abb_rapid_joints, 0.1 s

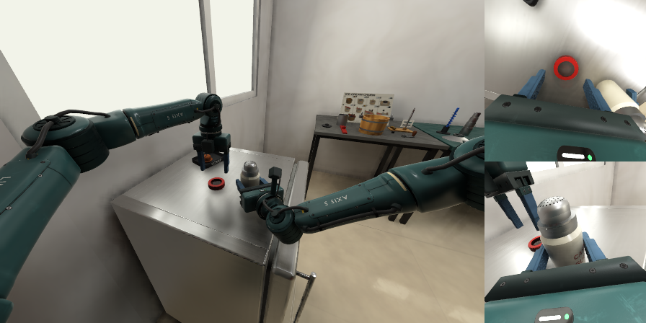R joints 105 12 -124 109 -4 -61 -56, 545 77 904, 86 49 -14, 50 -87 0, 60. L joints 105 29 -98 65 -78 96 36, 574 202 924, 0 0 -100, 0 -100 0, 74. Torso joints 252. Base. Camera 119 17 1208, 87 17 -47, 19 -98 0
T_ROB_R: MoveAbsJ [105.5,11.8,-124.2,108.8,-3.9,-61.3,-55.8], vmax, fine, tool0;
T_ROB_R: g_MoveTo 59.6;
T_ROB_L: MoveAbsJ [105.4,28.9,-97.7,65.2,-77.6,95.6,35.8], vmax, fine, tool0;
T_ROB_L: g_MoveTo 74.5;
Set_torso [252.3];
Set_base [0.0,0.0,0.0];

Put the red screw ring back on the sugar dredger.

T_ROB_R: g_MoveTo 49.6;
T_ROB_L: MoveAbsJ [103.4,29.8,-98.3,67.0,-78.7,93.1,36.5], vmax, fine, tool0;
